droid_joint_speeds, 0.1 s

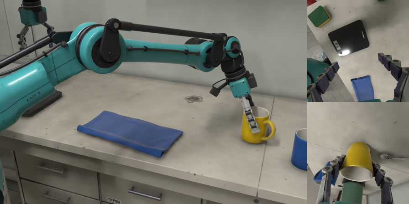R joints -13 72 103 -20 74 52, 854 -72 63, 34 -25 -91, 59 80 0, 77. L joints 51 1 117 0 90 -105, 283 487 208, 0 0 -100, 81 59 0, 116. Torso joints 196. Camera 190 -809 582, 36 83 -43, 92 -40 -1

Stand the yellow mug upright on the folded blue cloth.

[0.01, -0.12, -0.22, 0.00, 0.00, -0.01, 0.42, 0.00, 0.00, 0.00, 0.00, 0.00, 0.00, 0.00, 0.000]
